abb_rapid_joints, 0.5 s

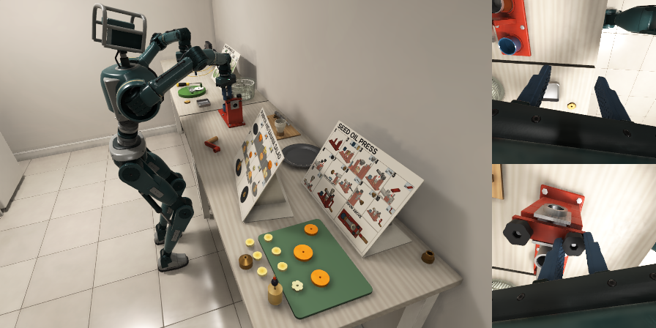R joints 118 -2 -125 67 -47 73 118, 511 24 174, 0 0 -100, -90 -43 0, 27. L joints 120 51 -88 119 118 -102 -30, 344 186 290, 0 0 -100, -98 20 0, 62. Torso joints 396. Base. Camera 82 -1529 785, 26 79 -55, 94 -35 -5
T_ROB_R: MoveAbsJ [118.5,-2.4,-125.4,67.1,-47.5,72.7,118.1], vmax, fine, tool0;
T_ROB_R: g_MoveTo 27.1;
T_ROB_L: MoveAbsJ [119.5,50.7,-88.4,118.6,118.5,-102.0,-30.2], vmax, fine, tool0;
T_ROB_L: g_MoveTo 61.9;
Set_torso [396.2];
Set_base [0.0,0.0,0.0];

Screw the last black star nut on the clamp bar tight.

T_ROB_R: MoveAbsJ [119.4,-3.0,-127.1,67.3,-45.6,71.8,128.9], vmax, fine, tool0;
T_ROB_R: g_MoveTo 0.1;
Set_base [0.1,0.0,0.0];
